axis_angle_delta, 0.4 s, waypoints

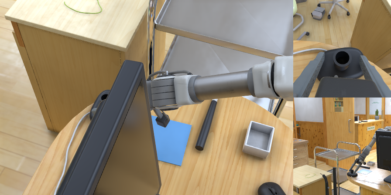R 563 617 47, 62 36 -70, 50 -87 0, 68. Camera -15 782 877, 53 -25 -81, -43 -90 0

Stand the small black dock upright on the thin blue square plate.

position: 0.0 0.0 0.1; rotation: 0.94 -0.34 0.01 0.1; gripper: 2.4
